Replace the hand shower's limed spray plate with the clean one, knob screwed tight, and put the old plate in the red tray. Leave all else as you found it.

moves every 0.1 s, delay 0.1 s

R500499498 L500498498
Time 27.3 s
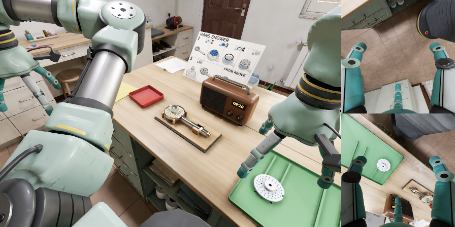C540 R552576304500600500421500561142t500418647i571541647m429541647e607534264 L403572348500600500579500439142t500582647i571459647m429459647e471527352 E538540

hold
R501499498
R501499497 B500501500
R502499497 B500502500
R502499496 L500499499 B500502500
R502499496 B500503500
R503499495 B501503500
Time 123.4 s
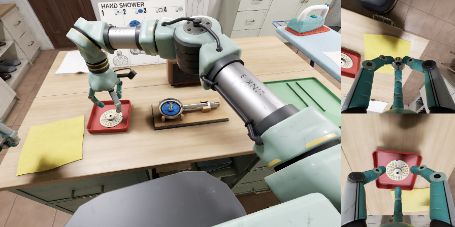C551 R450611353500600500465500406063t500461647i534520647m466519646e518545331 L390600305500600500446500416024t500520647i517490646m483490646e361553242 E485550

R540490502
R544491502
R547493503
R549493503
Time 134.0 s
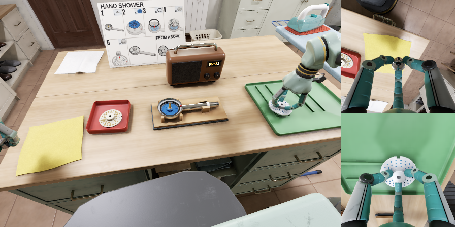C551 R615625365500600500465500406027t500479647i521512647m483510646e629551297 L390600305500600500446500416024t500520647i517491646m482490647e359553242 E485550

R490473498
R487472498
R483474497
R480478497
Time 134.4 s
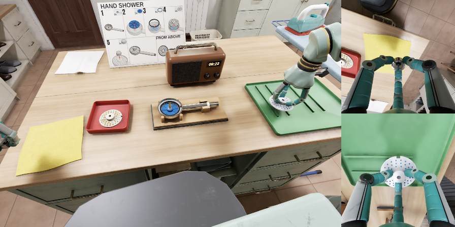C551 R612618365500600500465500406028t500479647i521512647m483511646e629549297 L390600305500600500446500416024t500520647i517491646m482490647e360553242 E485550

R476482497e495490506
R474486497
R470487497
R467489496
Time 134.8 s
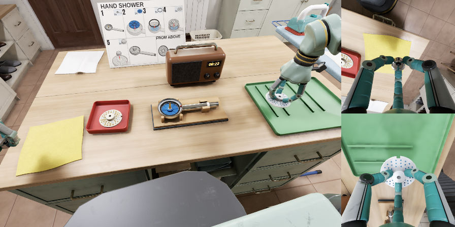C551 R605613364500600500465500406028t500479647i521512647m483511646e629547298 L390600305500600500446500416024t500520647i517491646m482490647e360553243 E485550

R464489496
R460490495
R456490496
R453490495
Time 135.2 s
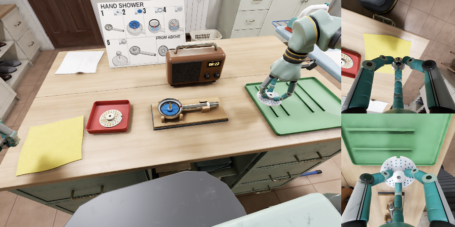C551 R594610364500600500465500406027t500479647i521512647m483511646e627545300 L390600305500600500446500416024t500520647i517491646m482490647e360553242 E485550

R450491495
R448491494
R446492495
R444492495
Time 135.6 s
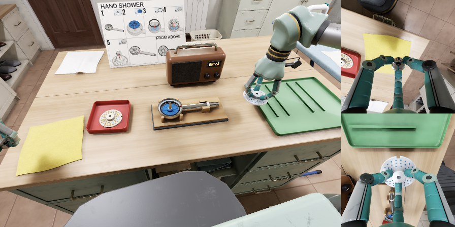C551 R579608362500600500465500406027t500479647i521512647m483511646e622543305 L390600305500600500446500416024t500520647i517491646m482490647e360553242 E485550

R443493495m510494495e472491527
R442494495
R442495495
R443496495
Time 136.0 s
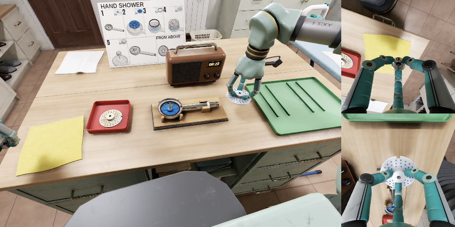C551 R562606361500600500465500406027t500479647i521512647m483510646e615541313 L390600305500600500446500416024t500520647i517491646m482490647e360553242 E485550

R443496495
R443496495
R445497495
R446497495500500501500
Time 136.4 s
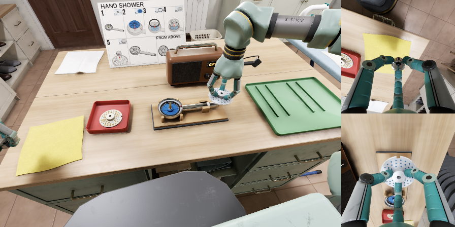C551 R545605360500600500465500406027t500479647i521512647m483510646e605539321 L390600305500600500446500416024t500520647i517491646m482490647e360553242 E485550

R448498495
R450498495
R453500495
R455502496
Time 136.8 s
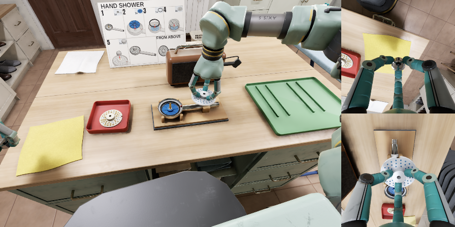C551 R529605359500600500465500406027t500479647i521512647m483510646e594539327 L390600305500600500446500416024t500520647i517491646m482490647e360553242 E485550

R458504496
R459505497t501510496i486491493m509494495
R462506496
R463506497
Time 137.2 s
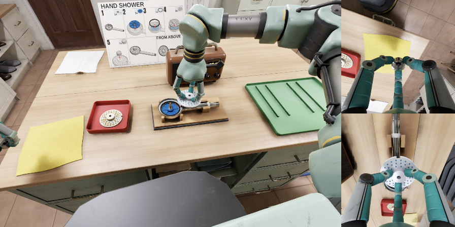C551 R516606358500600500465500406027t500479647i521512647m483510646e583540332 L390600305500600500446500416024t500520647i517491646m482490647e360553242 E485550

R466506496
R469506496
R472505497
R476505497
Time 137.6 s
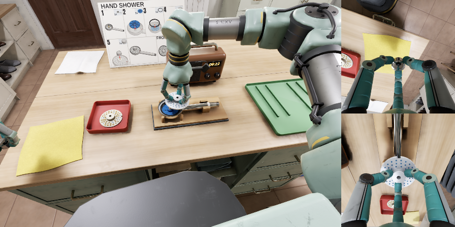C551 R506608357500600500465500406028t500479647i520512647m482510646e574541335 L390600305500600500446500416024t500520647i517491646m482490647e360553242 E485550

R483503498
hold
R497500499
hold
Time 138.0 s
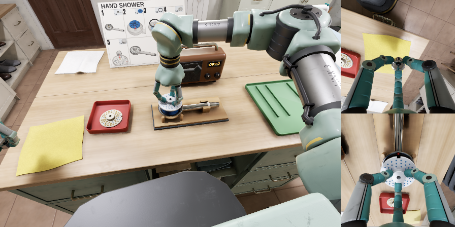C551 R501610357500600500465500406028t500479647i520512647m482510646e568542337 L390600305500600500446500416024t500520647i517491646m482490647e360553242 E485550

hold
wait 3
R502499499t501510496i486489493m509495496 Li490506495
hold
hold
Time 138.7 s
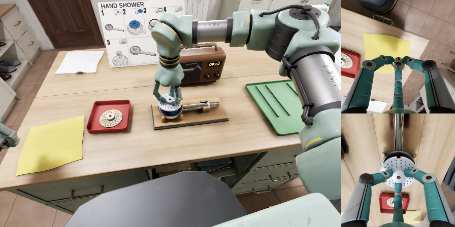C551 R500610357500600500465500406028t500479647i520512647m482510646e568542337 L390600305500600500446500416024t500520647i517490646m482490647e360553242 E485550

R502499500
R502500500
R502500500501500500500
R503501499
R503501499
R503502499501501499500
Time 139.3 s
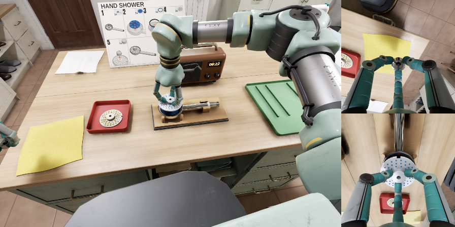C551 R501610357500600500465500406028t500479647i520512647m482510646e568543337 L390600305500600500446500416024t500520647i517490646m482490647e360553242 E485550

hold
hold
R501500499
hold
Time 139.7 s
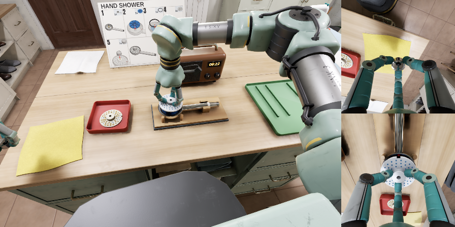C551 R501611357501600501464501407028t500479647i520512647m482510646e568543337 L390600305500600500446500416024t500520647i517490646m482490647e360553242 E485550

hold
R501500499
R500500499
R500501499500501500500t501511496m509496497
Li491507495m512507494
R501501499
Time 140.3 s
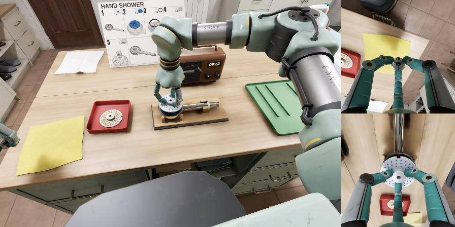C551 R501612357501600501464501407028t500479647i520512647m482510646e568543337 L390600305500600500446500416024t500520647i517490646m482490647e360553242 E485550

R501501499t501511495i485488492m509495496
R501502499
R502502499t501512495m510495495
R502502499t501512495
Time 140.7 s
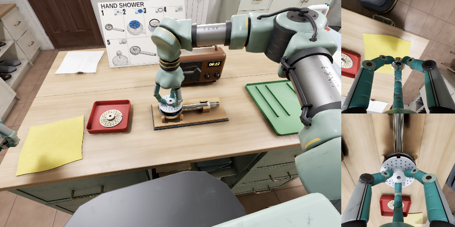C551 R501612357501600501463501407028t500479647i520512647m482510647e568544337 L390600305500600500446500416024t500520647i518491646m483490646e360553242 E485550

R502502499t501512495i484488491m511494495
R501502499t501512495
R501502499t501512495
Rt501513495m511494495
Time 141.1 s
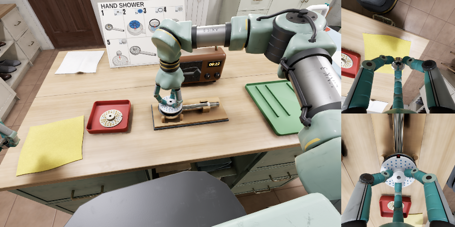C551 R501613357501600501463501407027t500479647i520512647m483510646e568544337 L390600305500600500446500416024t500520647i518491646m483490646e360553242 E485550

Rt501513494m512494494
Rt501513494
R501499499
Rt501514494i483487491m513493494
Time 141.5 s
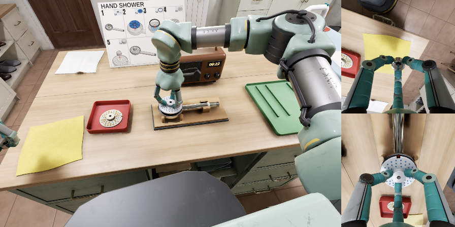C551 R501614357501600501463501407027t500479647i520512647m483510646e568545337 L390600305500600500446500416024t500520647i518491646m483490646e360553242 E485550

Rt501514494
Rt501514494i483487490 Li489506495m510508495
R501500499t501514494
R501501499500501500500
R501502500
R501503500
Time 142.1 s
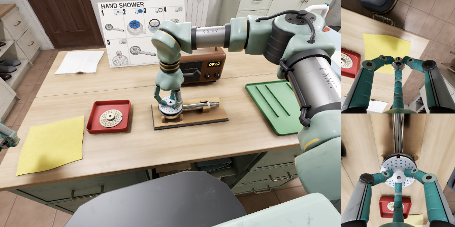C551 R501614357501600501463501407027t500479647i520512647m483510646e568545337 L390600305500600500446500416024t500520647i517490646m482490646e360553242 E485550

R501503500
R501503499
R501503499
R502503499
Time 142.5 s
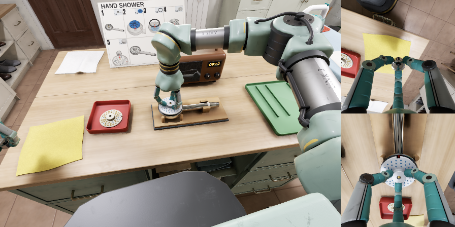C551 R501616357501600501462501407027t500479647i520512647m483510646e567546337 L390600305500600500446500416024t500520647i517490646m482491646e360553242 E485550

R502503499
R502503499
R501502499
R501502499
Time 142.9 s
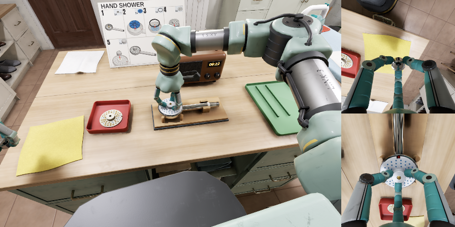C551 R501617357501600501462501407027t500479647i520512647m483510646e567546337 L390600305500600500446500416024t500520647i517490646m482491646e360553242 E485550

hold
R501502499
hold
R501501499
